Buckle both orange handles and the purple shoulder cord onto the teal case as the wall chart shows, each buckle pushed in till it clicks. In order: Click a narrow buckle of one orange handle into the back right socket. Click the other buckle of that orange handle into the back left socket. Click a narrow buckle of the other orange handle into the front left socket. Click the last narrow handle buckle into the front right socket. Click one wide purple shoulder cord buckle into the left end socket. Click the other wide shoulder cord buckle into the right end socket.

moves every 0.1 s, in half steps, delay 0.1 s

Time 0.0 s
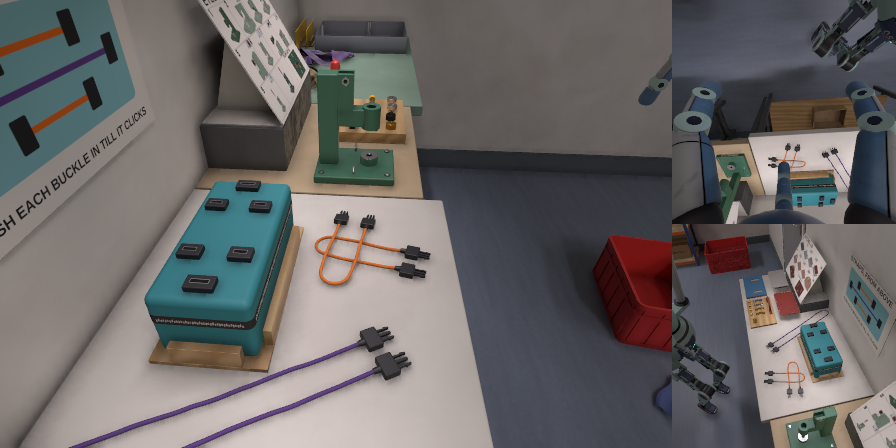C537 R624547380500600500437500423142t500418647i571541647m429541647e636463296

hold
B503499503
B510496510
B520492521
B530488532
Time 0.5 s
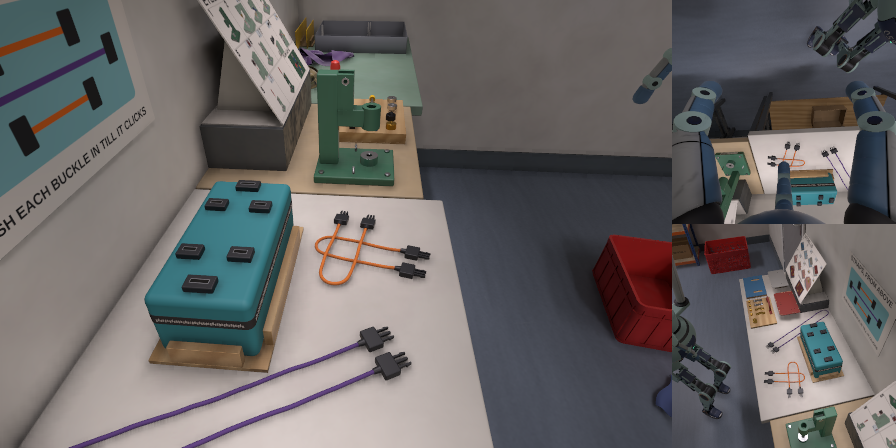C537 R621547381500600500438500421142t500418647i571541647m429541647e635463298

B539485541
B546483548
B553481555
B558480560
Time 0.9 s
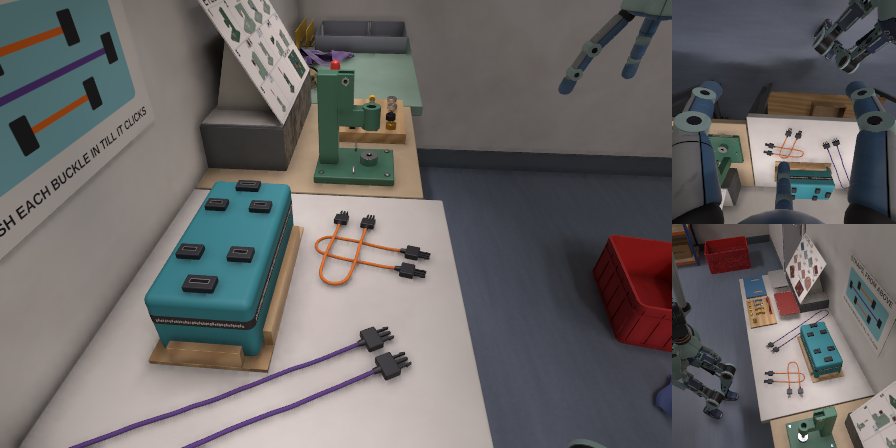C537 R598547394500600500449500414142t500418647i571541647m429541647e624463311

B561479564
B563479566
B562479565
B561479564
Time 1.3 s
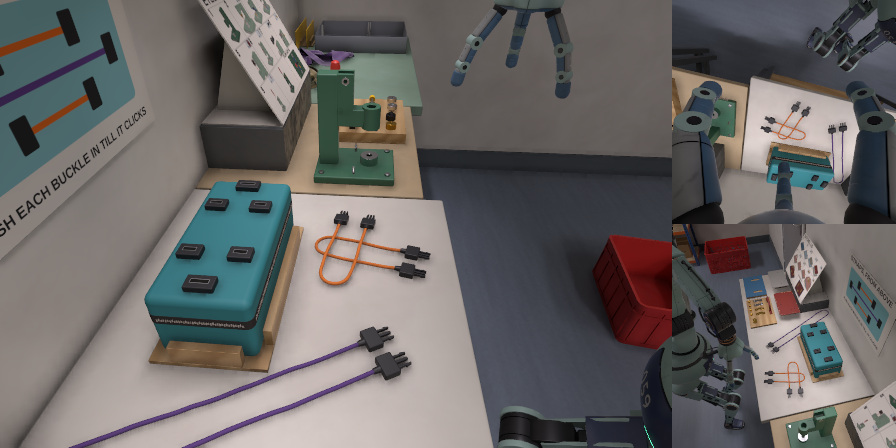C537 R561547407500600500467500406142t500418647i571541647m429541647e603463330

B557480560
B553481556
B545483548
B537486540
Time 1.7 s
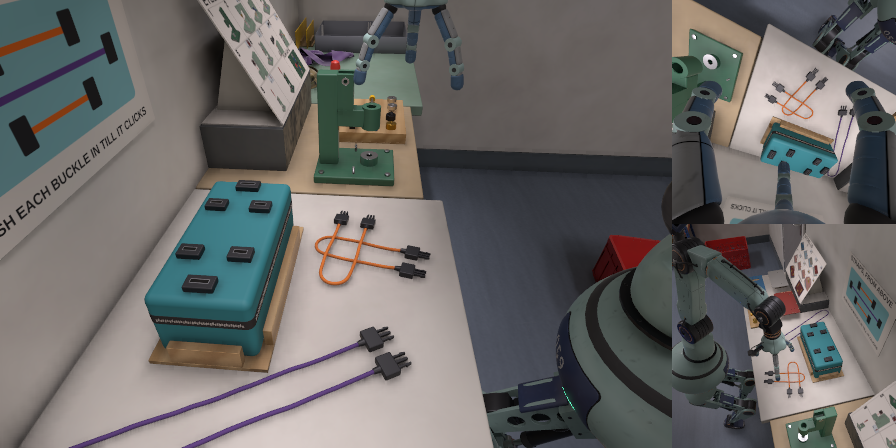C537 R525548412500600500484500401142t500418647i571541647m429541647e579463345

B529489531
B520493521
B510496511
hold
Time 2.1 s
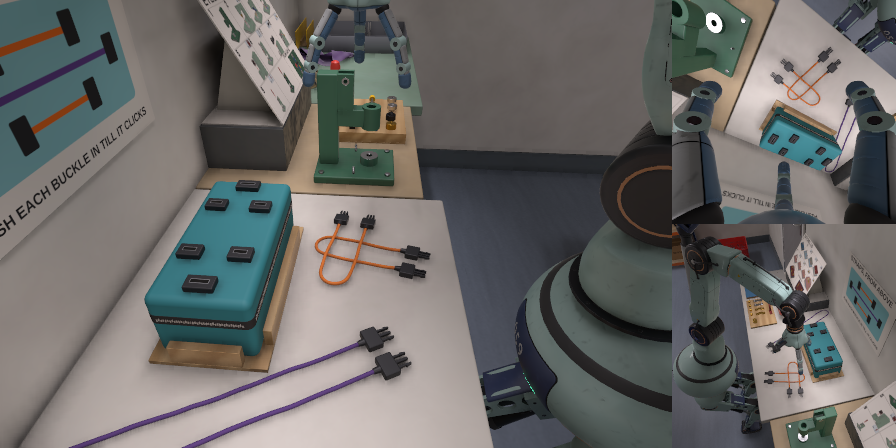C537 R508548412500600500492500400142t500418647i571541647m429541647e566463350

hold
hold
hold
hold
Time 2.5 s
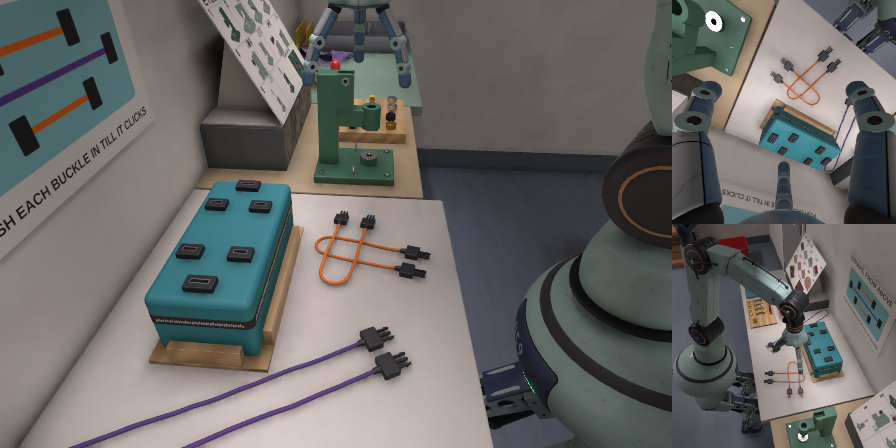C537 R508547412500600500493500400142t500418647i571541647m429541647e566463350

hold
hold
B497497500
B489491500
B479482500
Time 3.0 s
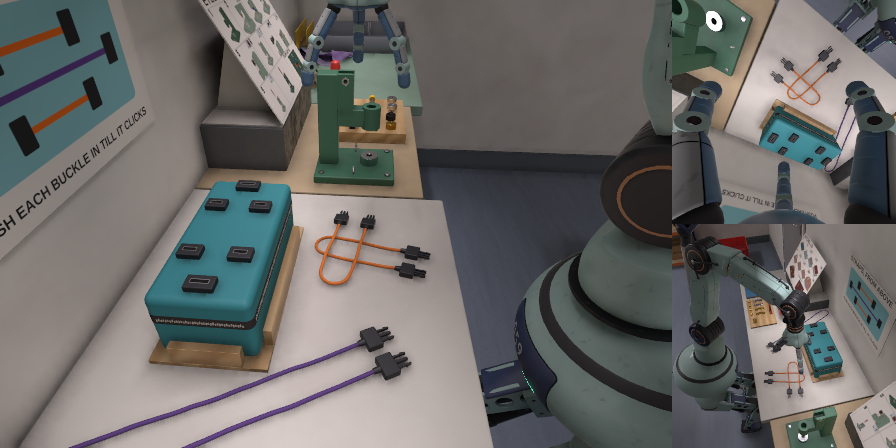C537 R508547412500600500493500400142t500418647i571541647m429541647e566463351

B471475500
B467472501
B468473501
B472476500
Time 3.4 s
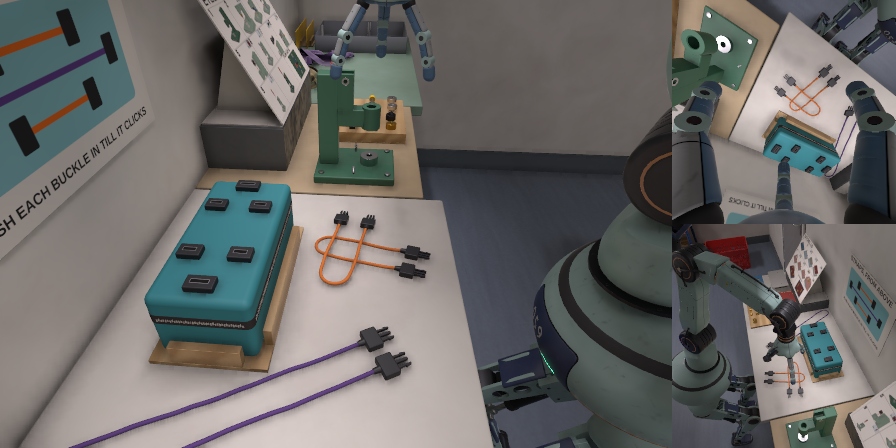C537 R521547421500600500493500400142t500418647i571541647m429541647e578463360

B480483500
B490491500
hold
hold
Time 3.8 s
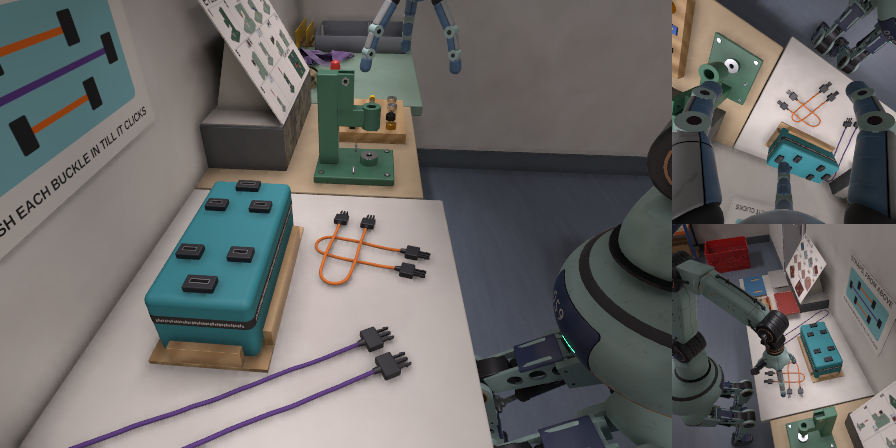C537 R531547429500600500493500400142t500418647i571541647m429541647e588463367

hold
hold
hold
hold
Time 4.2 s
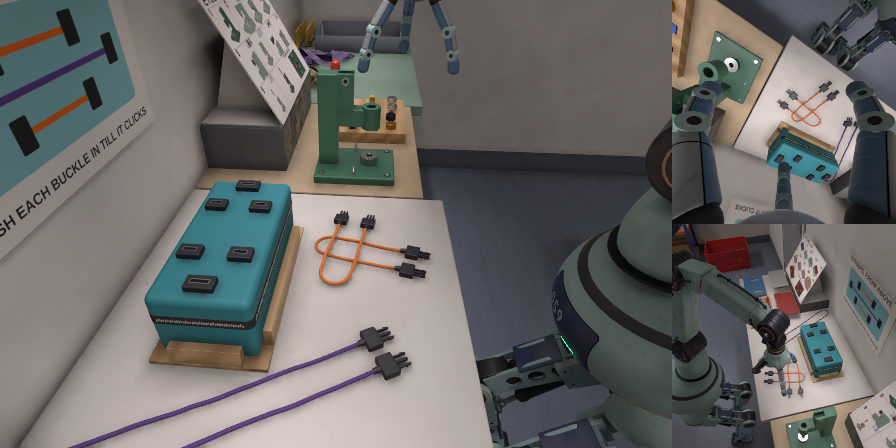C537 R530547428500600500493500400142t500418647i571541647m429541647e587463367

R494514494502490494500t500502500i498499500m502499500
R488530490503480488500t500512500i490494500m510494500
R481542485506470483500i490494500m510494500
R478548483508460479500t500510500i491495500m509495500
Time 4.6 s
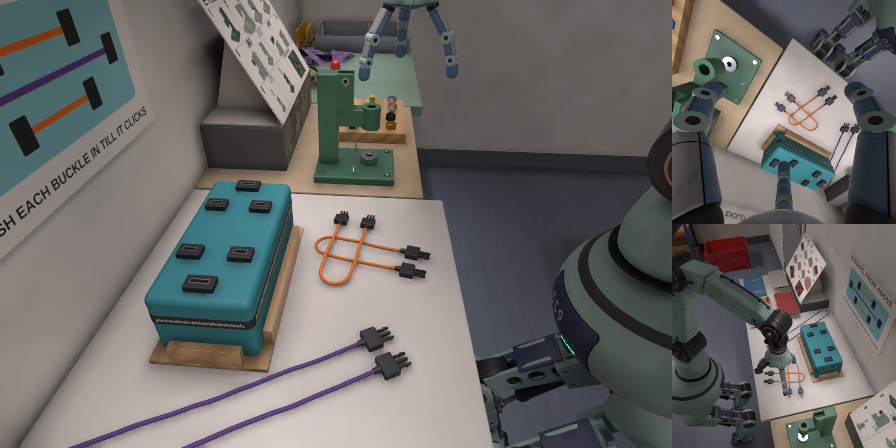C537 R529551427505600501500501400140t500422647i568539647m432539647e585464368

R476554478511452476500t500507499i491495499m509495499
R476558478511448476500t500506500i491495500m509495500
R479560477512446474500t500505500i491495500m509495500
R482560476512448474500t500506500i490494500m510494500
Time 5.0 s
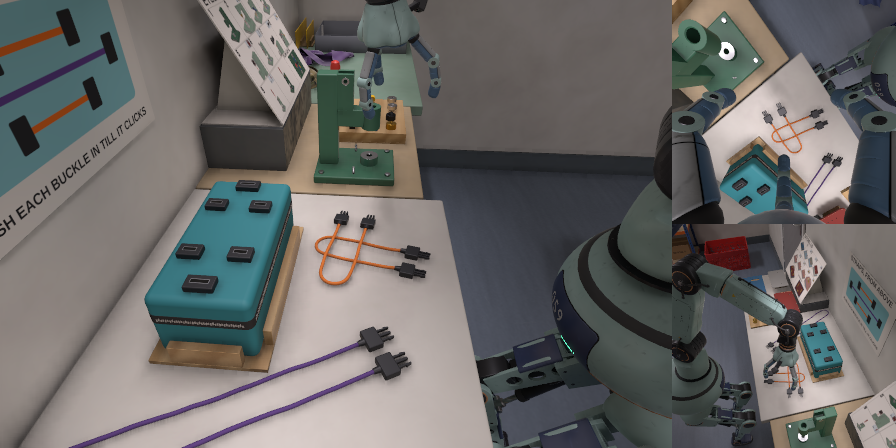C537 R524562423519597513535506406113t500434647i555532647m445532647e578467370

R483562475510448473500t500507500i490494500m510494500
R485566476508446472500t500508500i490494500m510494500
R485566479507446474500t500508500i490494500m510494500
R487564480507448474500t500508500i490494500m510494500
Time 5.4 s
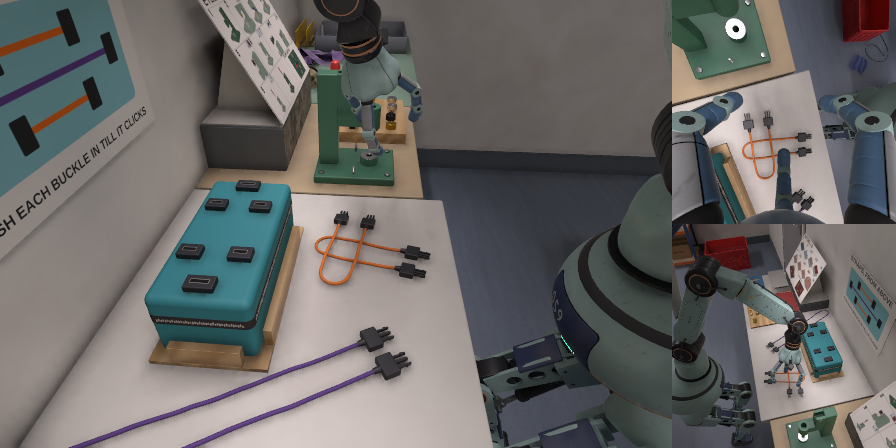C537 R521576418530590531570501428091t500442647i544525647m456525647e568471370

R485562479507446474500t500508500i489494500m511494500
R482560476507446474500t500508500i489494500m511494500
R477558473506446475500t500511500i491495500m509495500
R471552474505444477500t500512500i495497500m505497500
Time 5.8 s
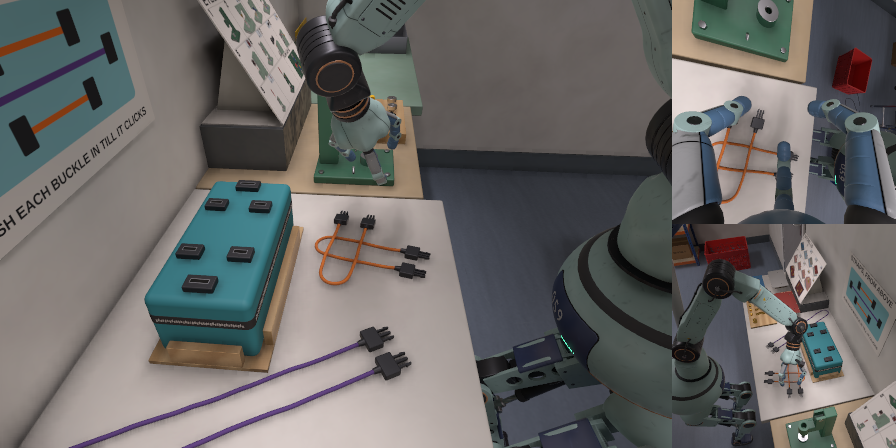C537 R518589414532581549591487461066t500452647i532519647m468518647e558477368

R461546475505444482500t500512500i497498500m503498500
R455542478505448484500t500506500
R454540483506456487500t500507498i489494496m511494496
R458540487504466491500t500505500i499500500m501500500
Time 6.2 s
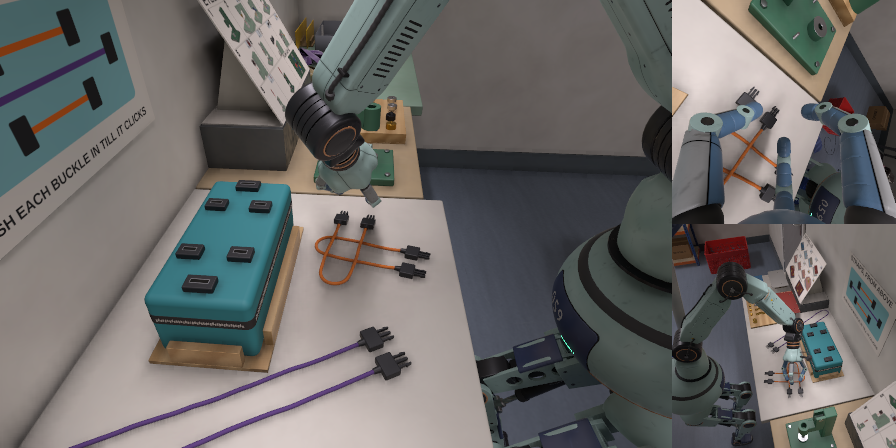C537 R509599409521575563596473500049t500465647i527515647m473515647e549484364

R470542495502482494500t500508498i491495497m509495497
R480546501500494496500t500515495i485491493m515491493
R488540507500500496500t500500501i504502501m496502501
R496530507t500496502
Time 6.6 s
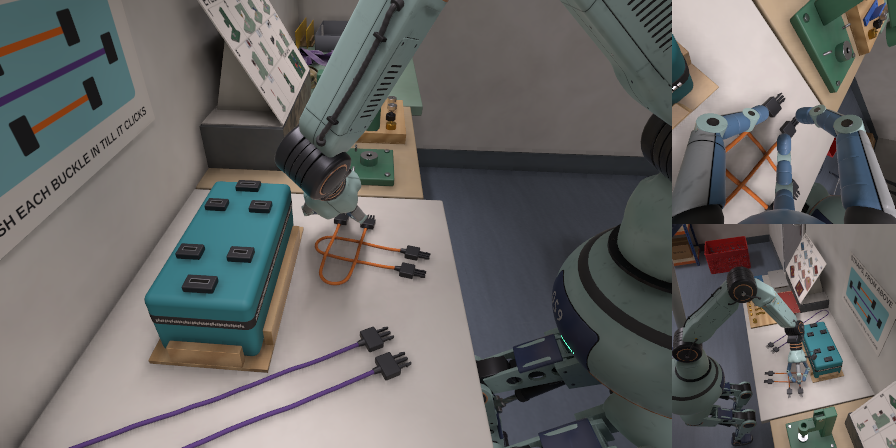C537 R502609408515572568593467514029t500474645i518510644m483510644e541492362

R501516503498500499500
hold
R500500500500500500500
hold
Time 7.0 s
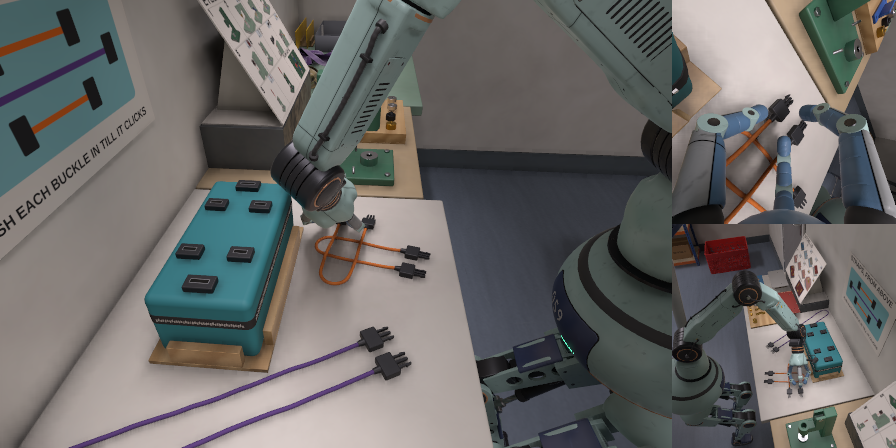C537 R502613409517572567593465514043t500470646i525515646m475515646e538495363

R501502503
R504508517
R507516530
R504520531
R504520524
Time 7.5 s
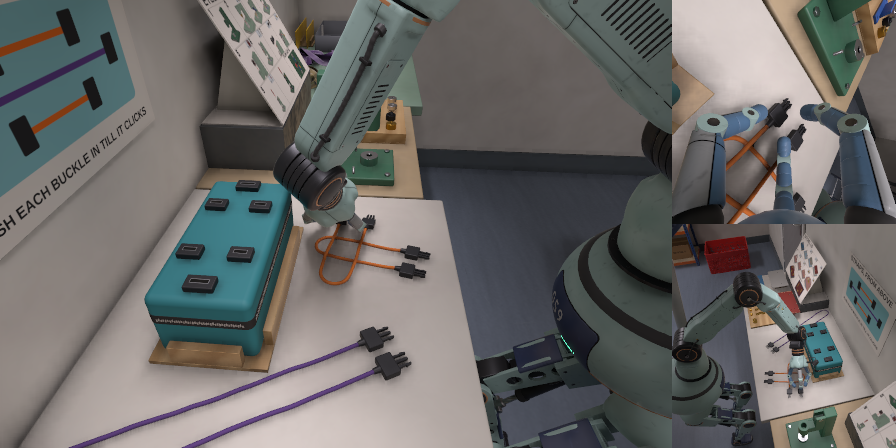C537 R502615412517572567593465514044t500470647i526515646m474515646e538496365

R504514512
R504510505
hold
hold
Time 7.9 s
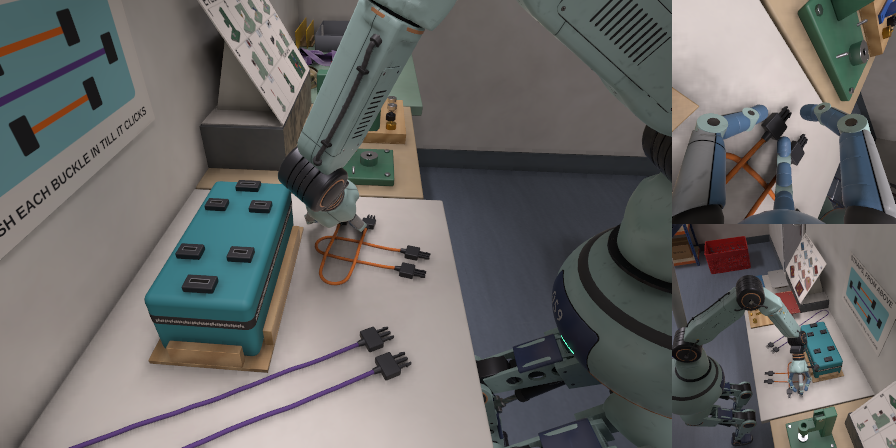C537 R503618415516572567593466514043t500471646i526515646m474515646e536498367

hold
Rt500511500i490494500m510494500
hold
R500502500t500510500i490494500m510494500
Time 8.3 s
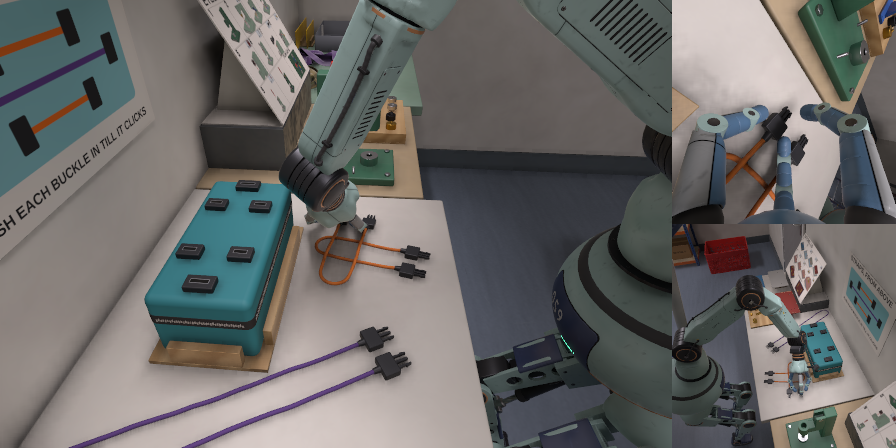C537 R503618415516572567593466514040t500473646i525514647m475514647e536498367

Rt500506497i491495495m509494495
R500492500t500512493i485491490m518488488
R500484500t500516490i482490487m522485484
R500474500t500517491m518484487
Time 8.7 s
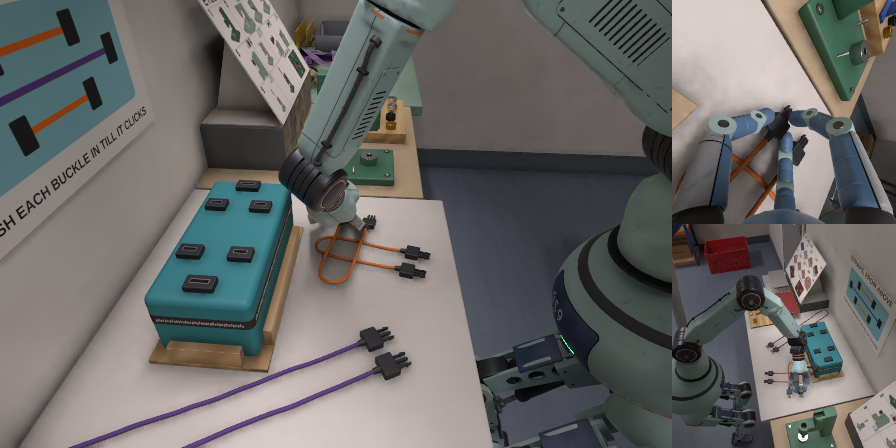C537 R503617415517572567593465514021t500479646i511506643m484513646e537498367

R500464500i494497496m513481489
R500468500t500517492i497498499m514479489
R500484500t500518491i497499499m514478488
Ri496499499m515477487
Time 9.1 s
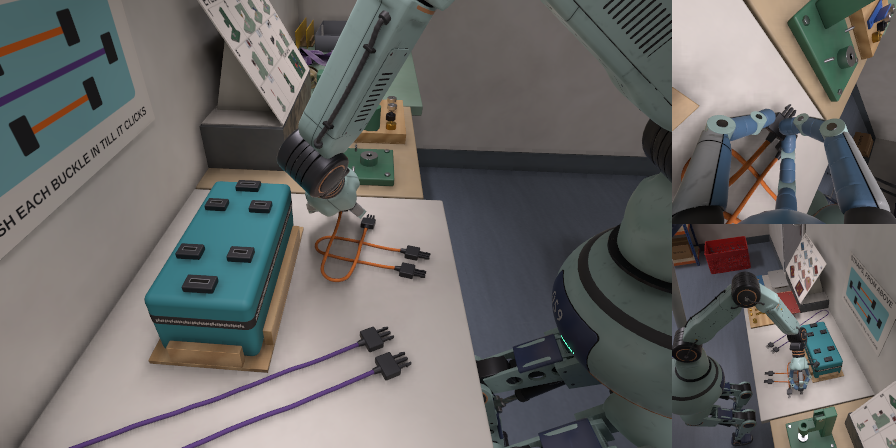C537 R503611415516572567593466514013t500480645i503501637m486514644e540493366

Rt500519490i496499498m516477486
Ri496498498m516476485
Rt500520489i495498497m517475484
hold
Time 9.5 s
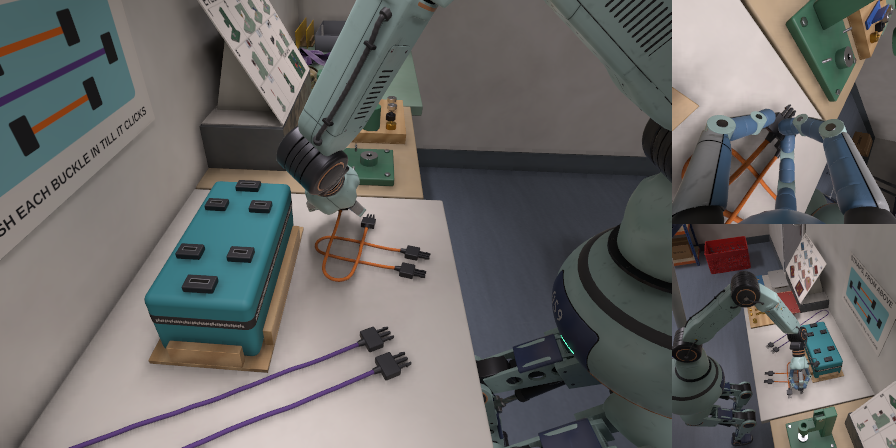C537 R503611415517572567593465514012t500480645i502501637m486514645e540493366

Rt500521488m518474483
Rt500522488
Rt500523487i496499498m518473482
hold
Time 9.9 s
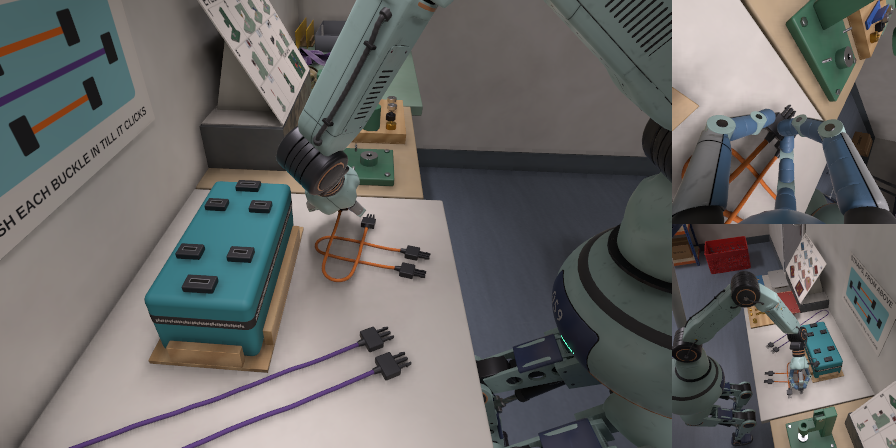C537 R503611415517572567593465514011t500480645i501500636m485513645e540493366

Rt500524486i496499498m519471481
Rm520471480
Rt500525485i495499498m520470479
R500496500t500526484i495499497m521470477
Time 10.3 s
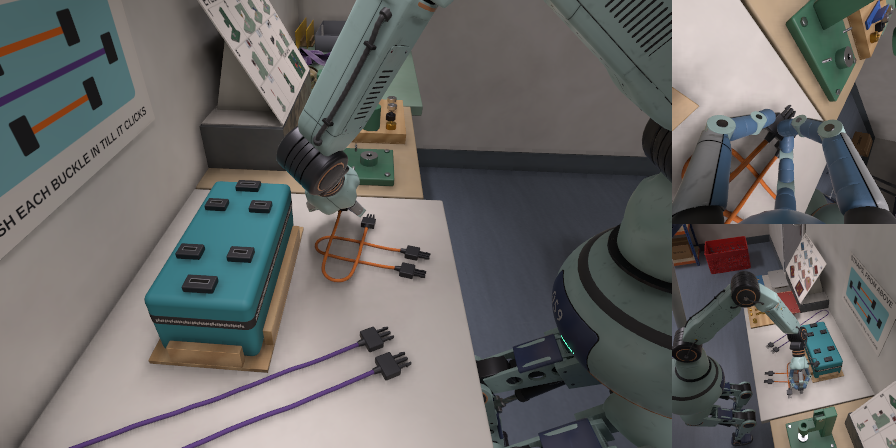C537 R503611415517572567593465514011t500480645i500500636m485513645e540493366

R501476498500500504500
R499456497501500510500t500524486i497499498m522469477
R497444493496498521500
R494440491491494532500i499500500
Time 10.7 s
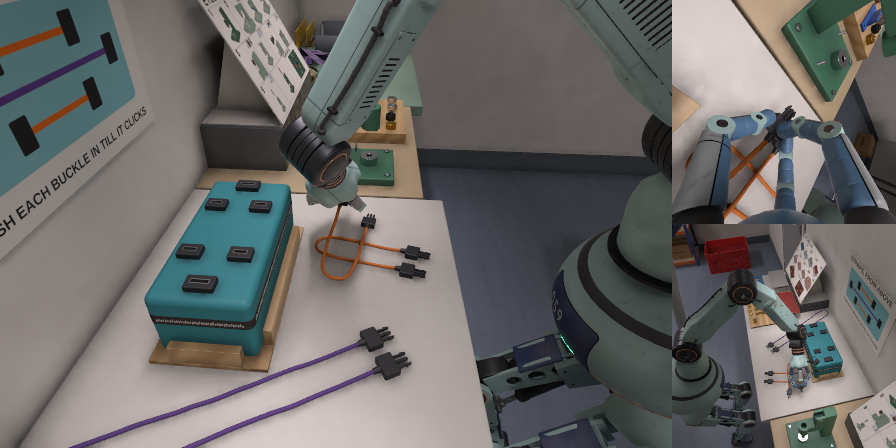C537 R503606415514573567594469514012t500481645i499500635m484513645e544489366

R489446488483492546500
R483456482474492555500
R482464479466494557500i500501501m522468476
R484470478462496552500
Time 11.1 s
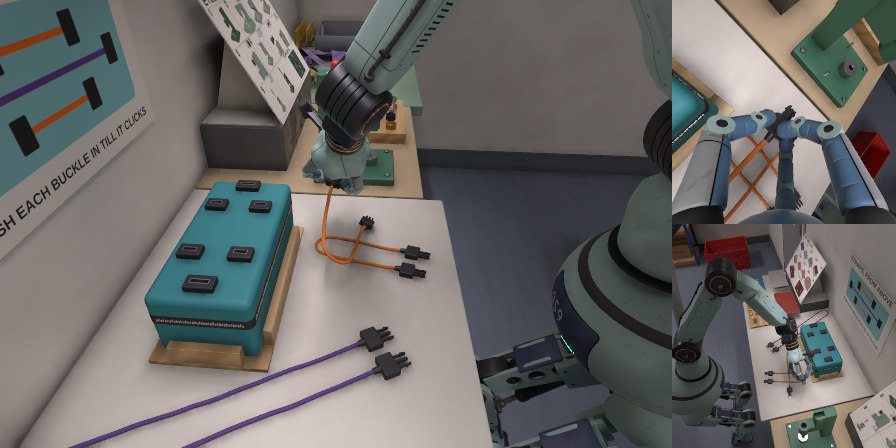C537 R499594412485580558598503521012t500480645i499500635m484512645e560475365

R489480484467498536500
R494490491478500519500
R493494496485500512500t500524486i501500501
R493494496486500510500
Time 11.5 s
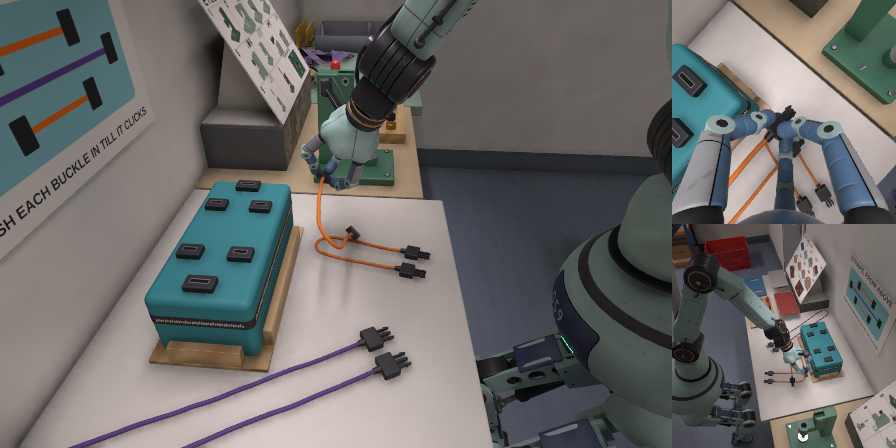C537 R496590408462584538592534518012t500480645i499501636m484512645e571469366

R496494495486500510500
R495494497488500511500
R491492496487500513500i502500502
R494494494486500510500
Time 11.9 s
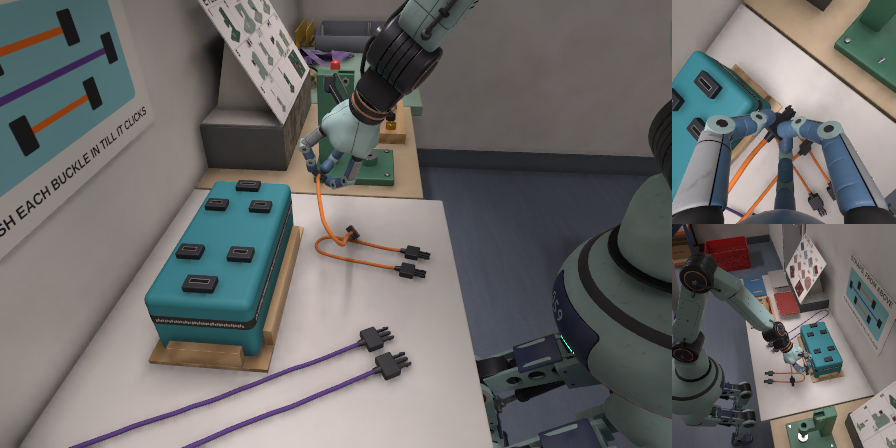C537 R495589407455584530589543514012t500480645i499501636m484512645e573468367

R502498494484500506500
R497496493483500508500
R491492496482500510500
R491494496483500508500
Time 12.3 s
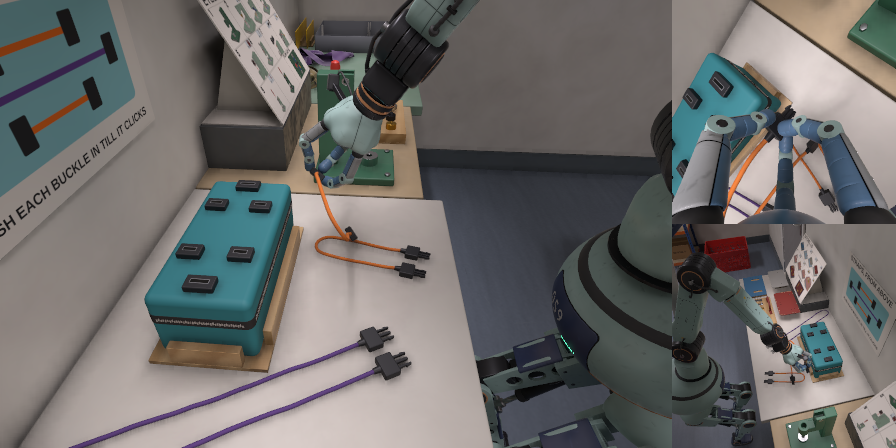C537 R494587405449584520586550508012t500480645i500501637m484512645e575468368

R493494496481500507500
R494494494481500507500
R494494494481500507500
R486490489467498507500
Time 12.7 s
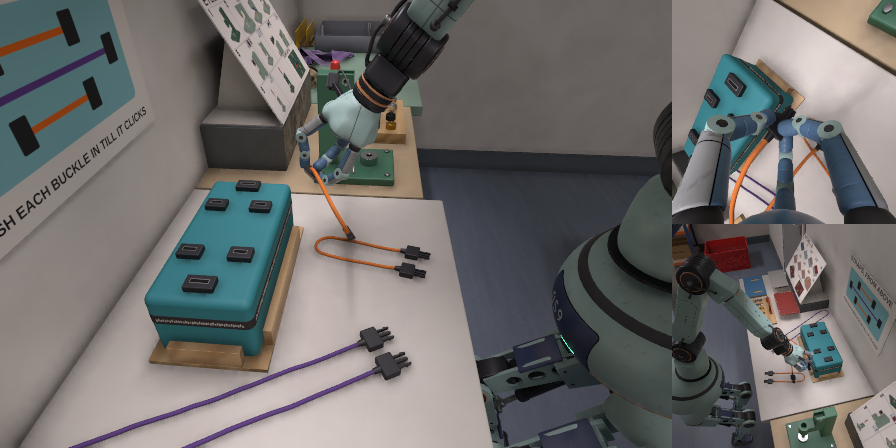C537 R492586404445583509583555501012t500480645i500501637m484512645e575468369

R478484483447496509500
R471484482436492504500
R468484480431486496500
R467486481435480487500
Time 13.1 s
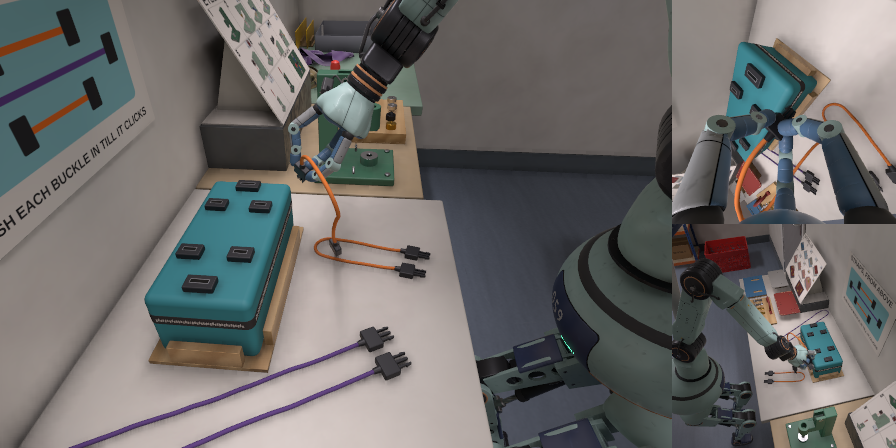C537 R487583399441578479581556484012t500480645i501501638m484512645e571471375

R467490481437474479500
R471492482445468472500i490494490m523472478
R478492479452464467500
R476490475465460466500i497500498m522469477
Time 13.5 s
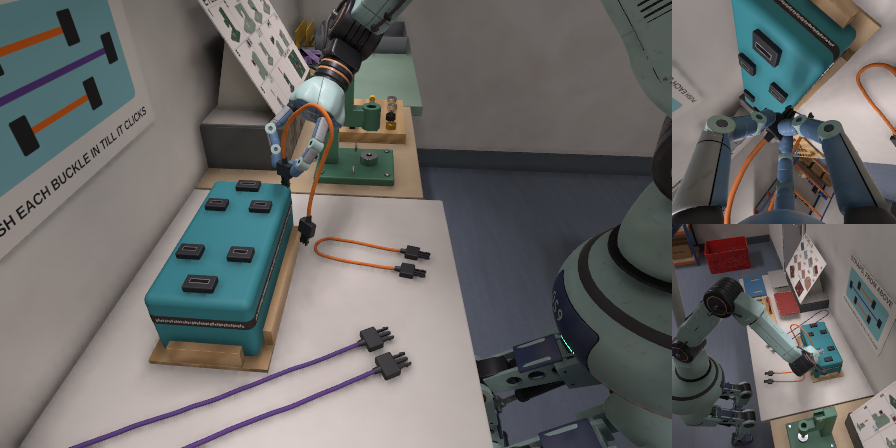C537 R481580393461567437592533479011t500480645i500500637m484512645e557484389

R468490472477460469500t499524486i505504506m522468477
R440494478491468487500t499524486i509506509
R407500490505478510500t499524486i507504506
R402506501511486524500t499524486i501500500
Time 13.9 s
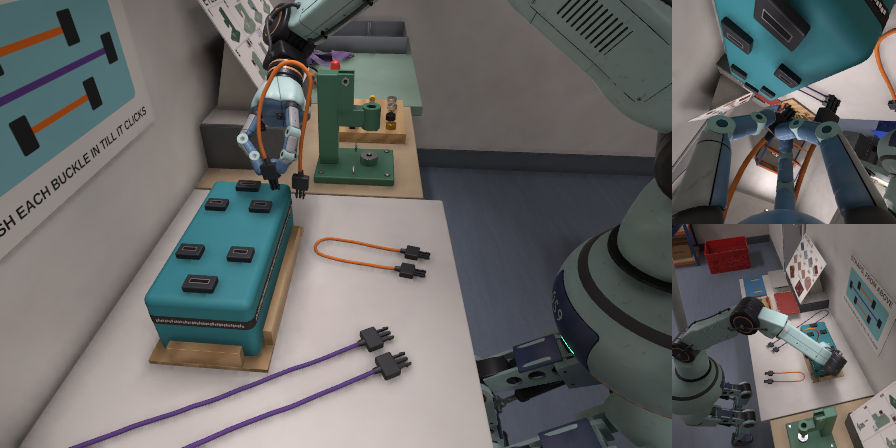C537 R474578388494560420599511501012t500480645i498500636m484512645e542502395

R417510506511492524500i489493489m523472478
R437510505507494519500
R454510501505496515500i492495493
R472506499t499524486i507505507m522468476
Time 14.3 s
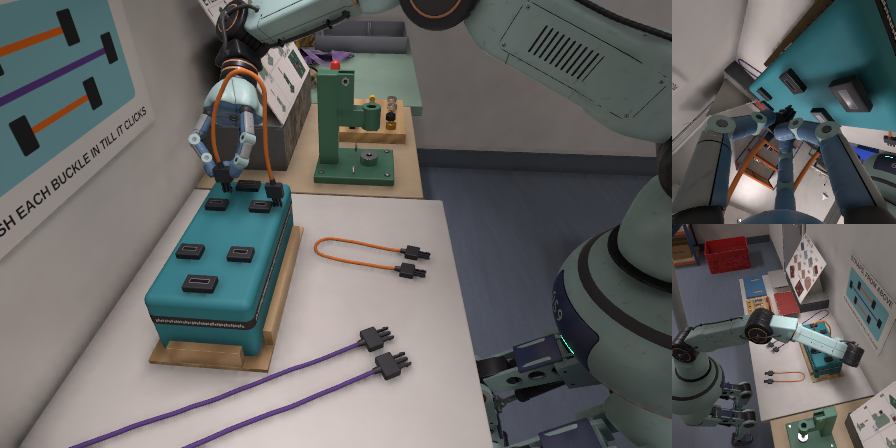C537 R455580389492565424596526512016t500481645i493497630m484513645e533519396

R489502498i502501503m524471477
Rt499524486i508505508m522468477
hold
Rt499518490i512507509m515474485
